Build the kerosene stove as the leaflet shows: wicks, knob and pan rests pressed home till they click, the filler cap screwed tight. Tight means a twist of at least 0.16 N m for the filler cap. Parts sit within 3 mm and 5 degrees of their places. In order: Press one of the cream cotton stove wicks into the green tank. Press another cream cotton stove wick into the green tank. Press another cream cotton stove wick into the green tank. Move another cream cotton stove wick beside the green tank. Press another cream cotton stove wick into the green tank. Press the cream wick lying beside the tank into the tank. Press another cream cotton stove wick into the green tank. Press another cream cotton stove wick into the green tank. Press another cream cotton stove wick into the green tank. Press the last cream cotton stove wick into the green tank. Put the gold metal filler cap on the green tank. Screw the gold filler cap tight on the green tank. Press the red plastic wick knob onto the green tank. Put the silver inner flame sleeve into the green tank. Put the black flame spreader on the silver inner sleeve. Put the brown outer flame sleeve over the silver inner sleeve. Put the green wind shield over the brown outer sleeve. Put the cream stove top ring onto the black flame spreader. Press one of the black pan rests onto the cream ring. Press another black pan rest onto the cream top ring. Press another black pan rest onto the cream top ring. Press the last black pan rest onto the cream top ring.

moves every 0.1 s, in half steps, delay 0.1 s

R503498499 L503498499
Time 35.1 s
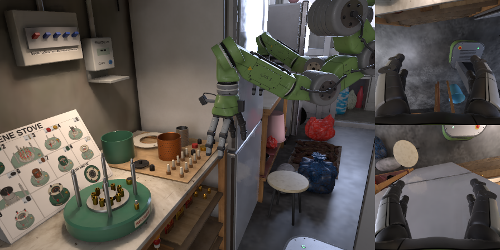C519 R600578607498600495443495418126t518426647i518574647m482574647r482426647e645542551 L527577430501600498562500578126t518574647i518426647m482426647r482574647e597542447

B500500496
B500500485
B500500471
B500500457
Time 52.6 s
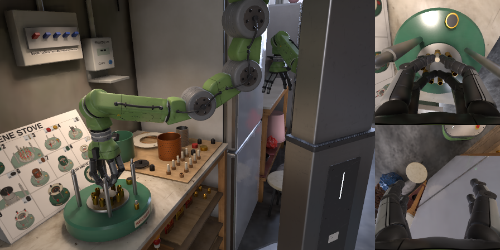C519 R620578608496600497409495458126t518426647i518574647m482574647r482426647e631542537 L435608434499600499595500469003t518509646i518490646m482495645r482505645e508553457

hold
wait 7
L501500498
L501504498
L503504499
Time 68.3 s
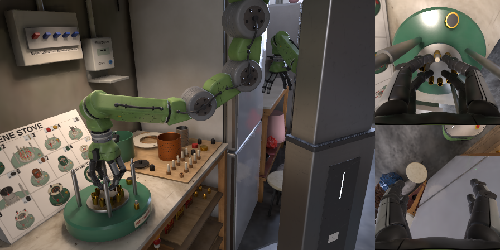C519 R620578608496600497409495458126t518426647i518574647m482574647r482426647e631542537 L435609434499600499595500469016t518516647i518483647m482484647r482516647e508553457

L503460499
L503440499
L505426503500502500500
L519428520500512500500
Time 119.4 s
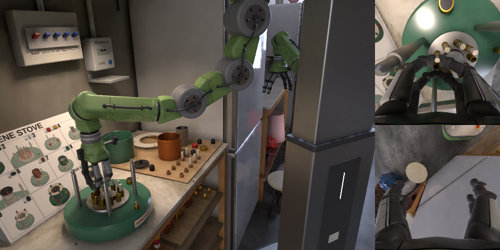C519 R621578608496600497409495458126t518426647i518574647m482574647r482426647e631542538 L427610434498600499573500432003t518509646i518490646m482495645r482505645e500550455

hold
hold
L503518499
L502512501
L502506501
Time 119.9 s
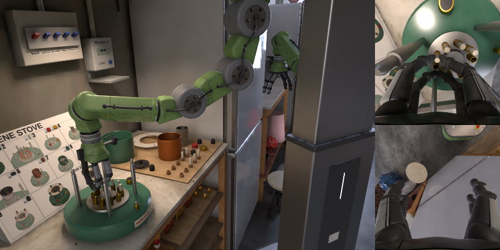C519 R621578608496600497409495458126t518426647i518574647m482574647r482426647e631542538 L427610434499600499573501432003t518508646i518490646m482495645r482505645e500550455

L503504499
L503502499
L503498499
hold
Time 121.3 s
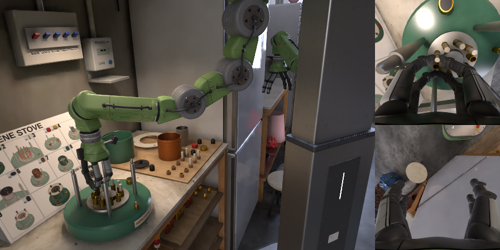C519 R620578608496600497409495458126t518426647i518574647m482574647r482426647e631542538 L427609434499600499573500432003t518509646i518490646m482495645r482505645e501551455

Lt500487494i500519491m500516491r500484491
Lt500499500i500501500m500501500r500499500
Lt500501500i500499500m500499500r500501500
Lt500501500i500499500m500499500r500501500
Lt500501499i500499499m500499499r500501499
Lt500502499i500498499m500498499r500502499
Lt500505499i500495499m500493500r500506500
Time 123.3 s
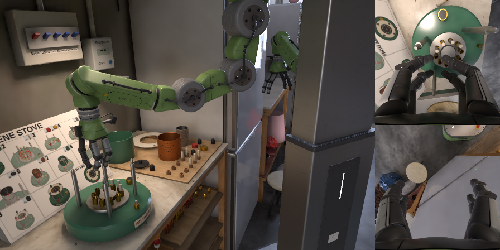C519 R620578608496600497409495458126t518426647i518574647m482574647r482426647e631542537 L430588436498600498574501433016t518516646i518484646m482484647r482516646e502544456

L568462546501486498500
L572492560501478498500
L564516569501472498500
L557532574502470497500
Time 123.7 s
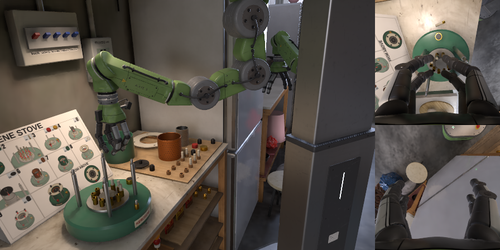C519 R620578608496600497409495458126t518426647i518574647m482574647r482426647e631542538 L444585448497600498584501445016t518516646i518484646m482484647r482516646e515547462

L551538573502468497500
L543538566501470498500
L538532554501476498500
L530522540501482498500
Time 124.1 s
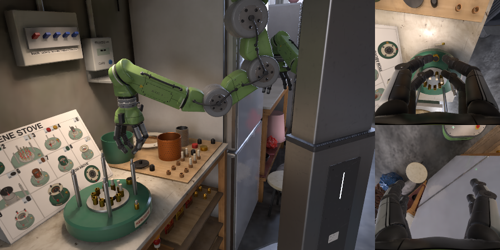C519 R620578608496600497409495458126t518426647i518574647m482574647r482426647e631542537 L453592462499600498593500464016t518516646i518484646m482484647r482516646e525555467

L520514525503488499500
L511508513503494499500
hold
L501498498500500500500
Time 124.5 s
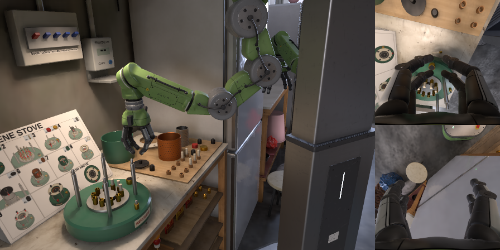C519 R620578608496600497409495458126t518426647i518574647m482574647r482426647e631542537 L455594466499600498595500469016t518516646i518484646m482484647r482516646e527557468

hold
L501502498t500503500i500496501m500496500r500504500
L501518498t500509500i500491501m500491500r500509500
L501538498500498500500t500514500i500486500m500486500r500514500e507516500
L501562498500496500500t500516500i500483500m500483500r500517500
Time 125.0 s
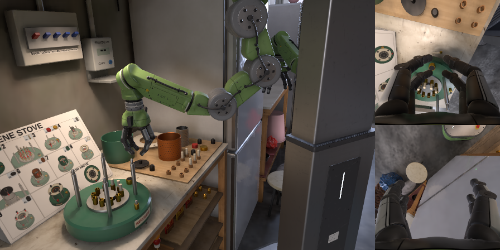C519 R620578608496600497409495458126t518426647i518574647m482574647r482426647e631542537 L455597466499600498595500470028t518522646i518479647m482479647r482521646e528558468

L503578499500494500500m500488500r500512500
L503584499i500493500
L503582499501496503500
L503562499501496503500
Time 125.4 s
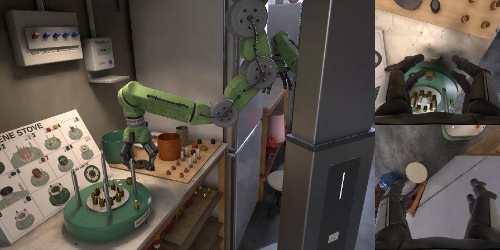C519 R620578608496600497409495458126t518426647i518574647m482574647r482426647e631542537 L455614466500600498596499473055t518536646i518465647m482465647r482535646e530566468

L503540499
L501518498
hold
hold
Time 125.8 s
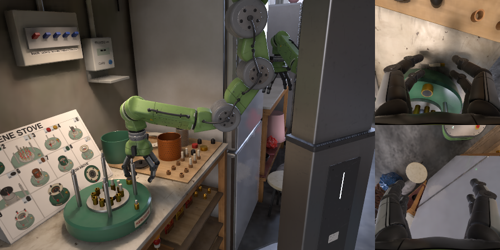C519 R620578608496600497409495458126t518426647i518574647m482574647r482426647e631542537 L455622466500600498597500474055t518536646i518464647m482465647r482535646e531567468

hold
L503506499500498500500
L501512498
L500520500
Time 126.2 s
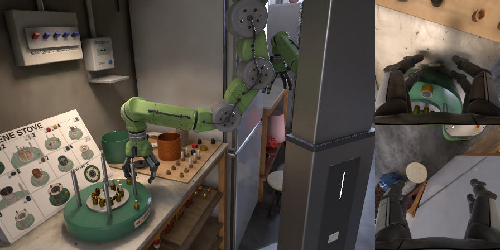C519 R620578608496600497409495458126t518426647i518574647m482574647r482426647e631542537 L455623466500600498597500475055t518536646i518464647m482465647r482535646e531568468

L500524500500498500500
L500526500
L503524499
L503518499
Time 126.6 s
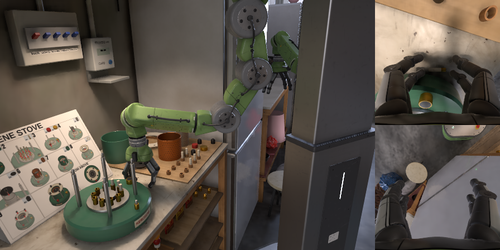C519 R620578608496600497409495458126t518426647i518574647m482574647r482426647e631542537 L455629466500600498597500476055t518536646i518464647m482465647r482536646e531569468

L503512499
L501504498
hold
Lm500498500
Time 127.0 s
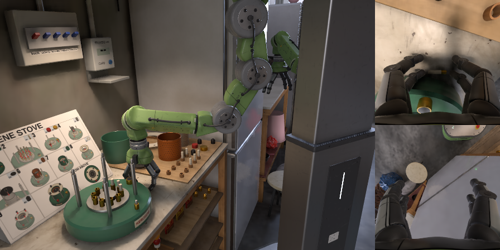C519 R620578608496600497409495458126t518426647i518574647m482574647r482426647e631542537 L455630466499600498597500476055t518536646i518465646m482465646r482536646e531569468

hold
Li500499500
hold
Lt500497500i500502500m500502500r500498500
Lt500492500i500508500m500508500r500492500
Lt500499500i500502500m500502500r500498500
Lt500496499i500508499m500508499r500492499
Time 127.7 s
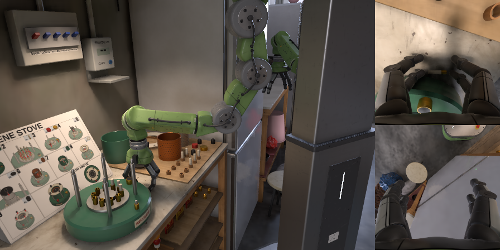C519 R620578608496600497409495458126t518426647i518574647m482574647r482426647e631542537 L455630466499600498597500476047t518531647i518468646m482468646r482532646e531569468

L503502499t500492498i500513497m500513497r500487497
Lt500490498i500515497m500514497r500485497
Lt500492499i500511498m500512498r500488498
Lt500495499i500506499m500512498r500488498
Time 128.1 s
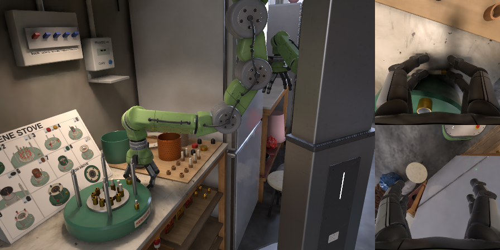C519 R620578608496600497409495458126t518426647i518574647m482574647r482426647e631542537 L455630466500600498597500476026t518523645i518480644m482473645r482526645e531569468

hold
Lt500499500
Lt500505503i500491504m500502501r500499501
Lm500503501r500498501
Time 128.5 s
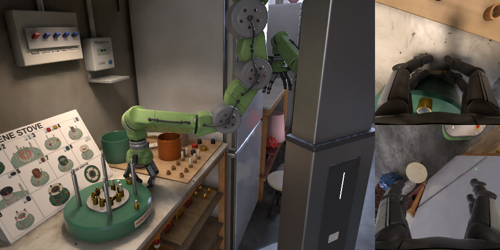C519 R620578608496600497409495458126t518426647i518574647m482574647r482426647e631542537 L455630466500600498597500476022t518521645i518482644m482473646r482527646e531569468

Li500493502
hold
Lt500501500i500498500m500504500r500496500
Li500499500m500505500
hold
Lm500505500r500495499
L503500499m500506500
L503496499m500506499r500494499
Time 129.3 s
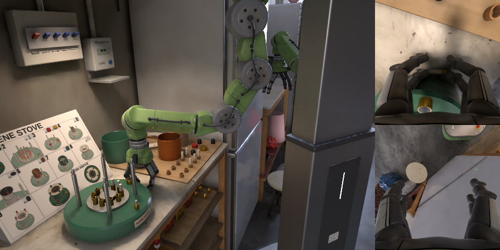C519 R620578608496600497409495458126t518426647i518574647m482574647r482426647e631542537 L455629466499600498597500476034t518525647i518475646m482473648r482527647e531569468

L501494498
L501492498m500507498r500493498
L501488498
L501488498m500507498r500492498
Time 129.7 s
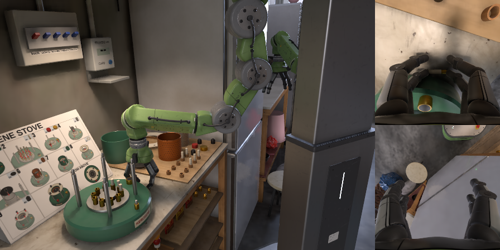C519 R620578608496600497409495458126t518426647i518574647m482574647r482426647e631542537 L455628466500600498597500476034t518525647i518475646m482473647r482527647e531569468

Lm500508498
L503498499r500492498
Lr500491498
hold
Lm500509497
Lr500490497
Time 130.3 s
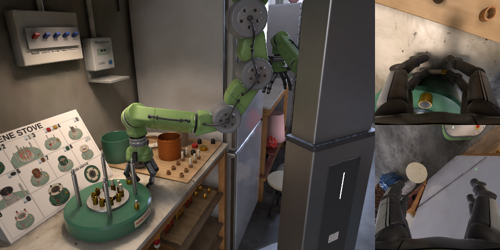C519 R620578608496600497409495458126t518426647i518574647m482574647r482426647e631542537 L455627466500600498597500476034t518525647i518475646m482473647r482527647e531568468

Lm500509497
Lr500489497
Lm500510497
L501500498
Lr500489497
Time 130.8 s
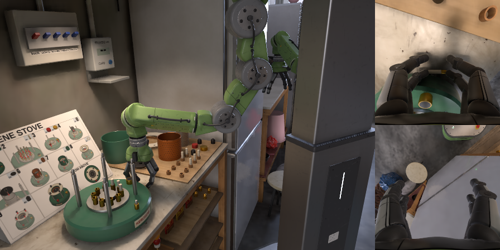C519 R620578608496600497409495458126t518426647i518574647m482574647r482426647e631542537 L455627466500600498597500476034t518525647i518475646m482473646r482527647e531568468

Lm500511498
L501498498r500488497
hold
L503494502m500512497
L504484509
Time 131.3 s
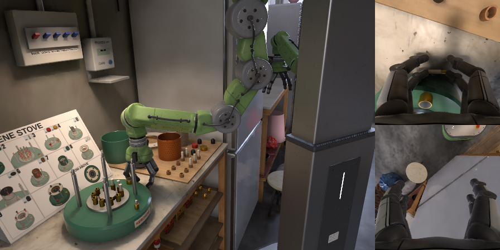C519 R620578608496600497409495458126t518426647i518574647m482574647r482426647e631542537 L455627466500600498597500476034t518525647i518475646m482473647r482527647e531568468

L511476518500498500500r500487497
L519470527500494500500m500513497
L529476535500488500500
L539484541500482500500
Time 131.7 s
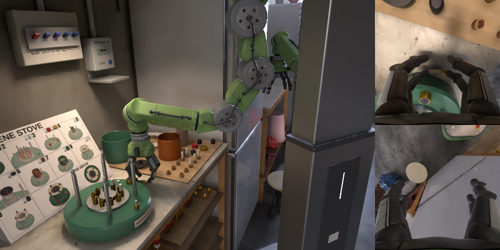C519 R620578608496600497409495458126t518426647i518574647m482574647r482426647e631542537 L458622471499600498598500479034t518525647i518475646m482473647r482526647e535568469

L544492544500478500500m500514497r500486496
L546494545502476501500
L546494545503474499500
L544494544501476498500m500514496
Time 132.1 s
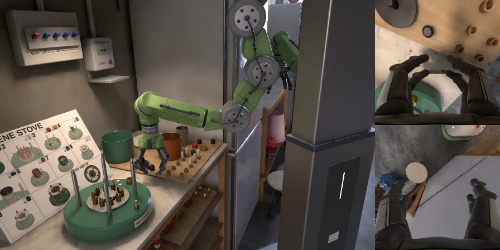C519 R620578608496600497409495458126t518426647i518574647m482574647r482426647e631542537 L467620480499600498600501496034t518525647i518475646m482474647r482527647e543569470

L542496540500478500500r500485496
L536502534500482500500
L526506524503486499500m500515496
L513514510
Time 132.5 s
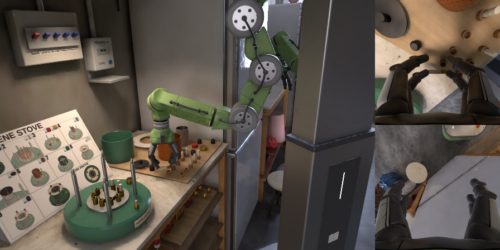C519 R620578608496600497409495458126t518426647i518574647m482574647r482426647e631542537 L475620489500600497599501511034t518525647i518475646m482474647r482526647e549570468

L502514501r500484495
Lm500515495
L501500498
Lr500484495
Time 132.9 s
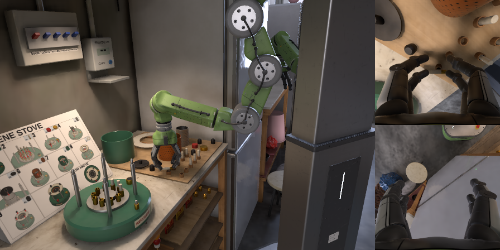C519 R620578608496600497409495458126t518426647i518574647m482574647r482426647e631542537 L475622490500600498599500513034t518525647i518475646m482474647r482526647e549570468

Lm500515495r500483495
hold
L501500498m500516496
L501502498
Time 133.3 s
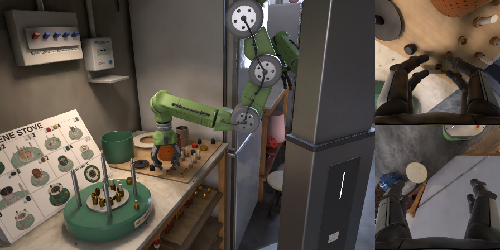C519 R620578608496600497409495458126t518426647i518574647m482574647r482426647e631542537 L476622490500600498599500513034t518525647i518475646m482474646r482526647e549570468

L502504497r500482495
L500504496
L500504496
L501504498r500482494
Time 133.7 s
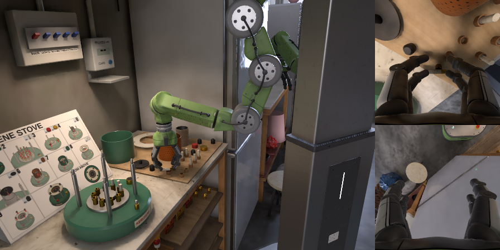C519 R620578608496600497409495458126t518426647i518574647m482574647r482426647e631542537 L475623489500600499599500513034t518525647i518475646m482474647r482526647e549570468

L501504498m500517495
hold
hold
Lm500518495r500482494
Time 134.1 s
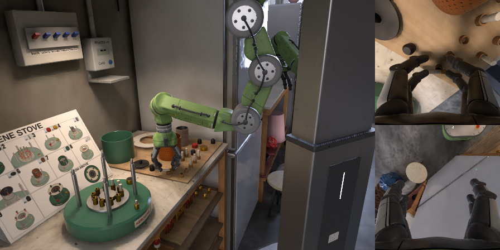C519 R620578608496600497409495458126t518426647i518574647m482574647r482426647e631542537 L476624489500600498599500513034t518525647i518475646m482474647r482526647e549570468

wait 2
Lt500506500i500494501m500512496r500487496
Lt500509499i500491500m500508496r500492496
Lt500507500m500506497r500493497
Lm500505498r500495497
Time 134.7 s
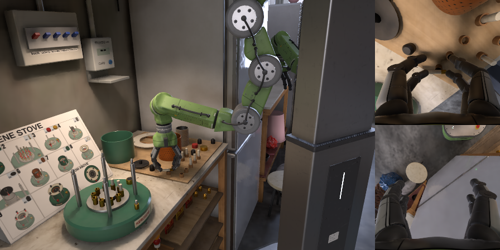C519 R620578608496600497409495458126t518426647i518574647m482574647r482426647e631542537 L476624489500600498599500513049t518533646i518468647m482473645r482527646e549570468

Lt500501500m500504498r500496498
Lm500503499r500497499
Lm500502499r500498499
Lm500501500r500499500
Lm500499500r500501500
Lm500498501r500502501
Lm500498501r500502501
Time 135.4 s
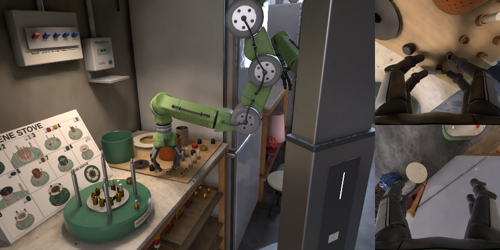C519 R620578608496600497409495458126t518426647i518574647m482574647r482426647e631542537 L475624489500600498599500513052t518534646i518466646m482472645r482528645e549570468

Lm500496501r500504501
Lm500496501r500504501
hold
Lr500502500
L501496498m500499500
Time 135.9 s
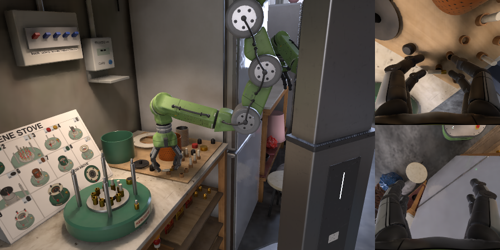C519 R620578608496600497409495458126t518426647i518574647m482574647r482426647e631542537 L475624489500600498599500513052t518534646i518466646m482467647r482533647e549570468

L501488498r500501500
L501482498
L501480498
L501482498501506498500
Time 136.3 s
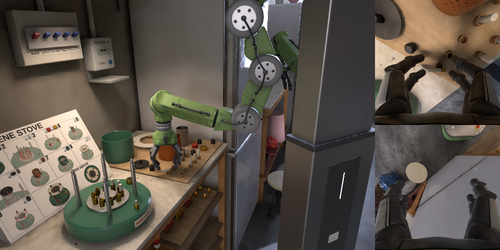C519 R620578608496600497409495458126t518426647i518574647m482574647r482426647e631542537 L476621489500600499599500513052t518534646i518466646m482466647r482534646e549570468

L501482498505514499500
L502486497510522499500
L502492497510528499500
L502496497511530497500
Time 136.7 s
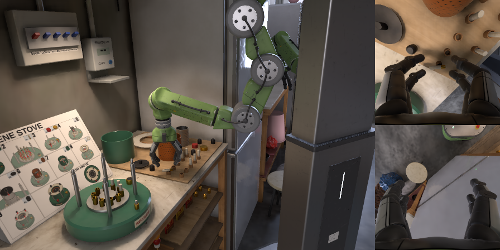C519 R620578608496600497409495458126t518426647i518574647m482574647r482426647e631542537 L476618489501600504600499497052t518534646i518466646m482466647r482534646e549569469

L503498495513530498500
L502496497513530498500
L502496497513530498500e495490501
L500498496513530498500
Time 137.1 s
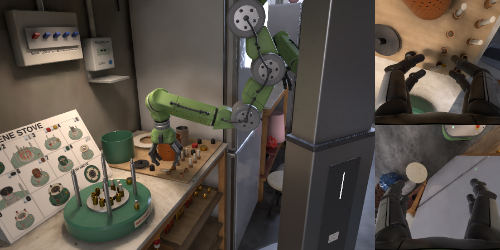C519 R620578608496600497409495458126t518426647i518574647m482574647r482426647e631542537 L476617489505599513597499475052t518534646i518466646m482466647r482534646e548568469

L501498494513530498500
L501498494513530498500
L501496494513530498500
L501496494511530497500
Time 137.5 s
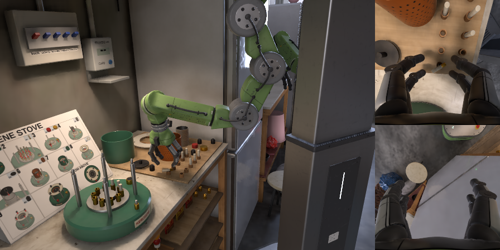C519 R620578608496600497409495458126t518426647i518574647m482574647r482426647e631542537 L477617488510597520589501453052t518534646i518466646m482466647r482534646e546567469

L501498494510528494500
L499500495510528490500
L499500495511528488500
L497500494511528488500
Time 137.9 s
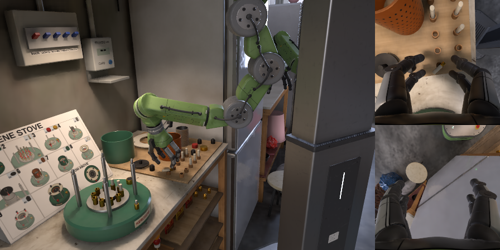C519 R620578608496600497409495458126t518426647i518574647m482574647r482426647e631542537 L477617487521594525577500436052t518534646i518466646m482466647r482534646e539564469

L499500495511528488500
L499500495509530489500
L497500494509530489500
L499500495511528488500
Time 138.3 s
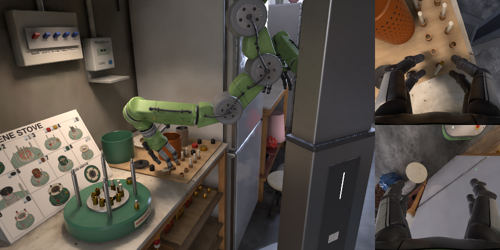C519 R620578608496600497409495458126t518426647i518574647m482574647r482426647e631542537 L477617486533591526563499422052t518534646i518466646m482466647r482534646e533561469

L496500495511528488500
L496500495510528487500
L496500495509528489500
L499500495510528490500
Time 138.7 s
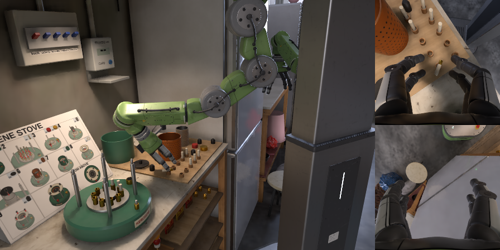C519 R620578608496600497409495458126t518426647i518574647m482574647r482426647e631542537 L476617485549584524543501410052t518534646i518466646m482466647r482534646e520553469

L498502496510528487500
L498506496507526483500
L498508496507526483500
L498508496506522485500
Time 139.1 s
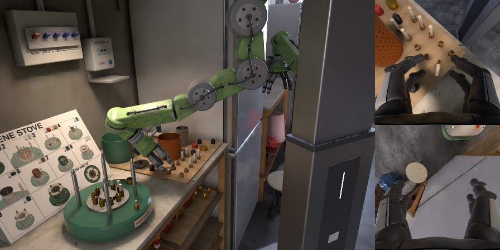C519 R620578608496600497409495458126t518426647i518574647m482574647r482426647e631542537 L476618484562576518524503403052t518534646i518466646m482466647r482534646e508547470

L499506497504516489500
L501502498501510494500
hold
L503498499
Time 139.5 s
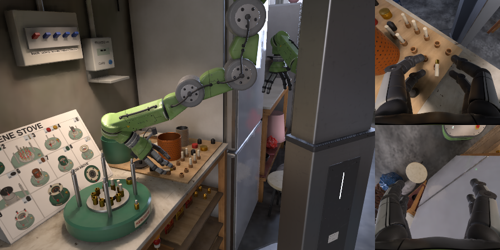C519 R620578608496600497409495458126t518426647i518574647m482574647r482426647e631542537 L475619483568572514516504401052t518534646i518466646m482466647r482534646e502545471

hold
hold
hold
L503504499t500497500i500503500m500503500r500497500
L504508500t500492500i500508500m500509500r500492500
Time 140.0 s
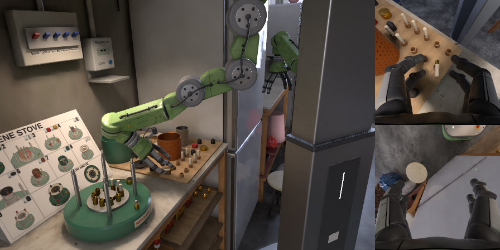C519 R620578608496600497409495458126t518426647i518574647m482574647r482426647e631542537 L475619483568572514516504401052t518534646i518466646m482466647r482534646e503546471

L503508502t500488500i500512500m500512500r500488500
L502508501t500488500i500512500m500512500r500488500
L503508499t500498499i500503499m500504499r500497499
L501506498t500495499i500509498m500509498r500492498
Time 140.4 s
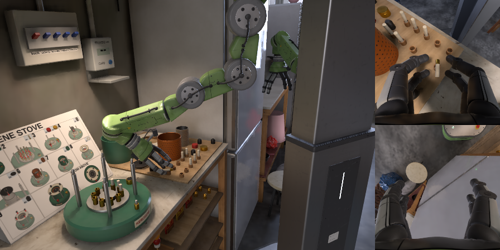C519 R620578608496600497409495458126t518426647i518574647m482574647r482426647e631542537 L476621484568572514516504401027t518521646i518478647m482479647r482522647e503547471

L501504498t500497500i500504500m500503500r500497500
L503502499t500497500i500504500m500504500r500496500
L503502499t500500501i500499501m500499501r500501501
Lt500499500i500502500m500502500r500498500
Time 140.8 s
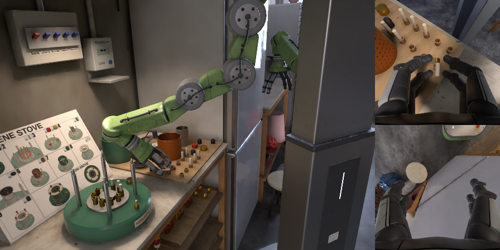C519 R620578608496600497409495458126t518426647i518574647m482574647r482426647e631542537 L476622484568572514516504401020t518518646i518482646m482483646r482518646e503548471

Lt500495499i500507498m500508498r500493498
Lt500500501i500500501m500499500r500500501
Lt500501501i500497501r500502501
Li500496501
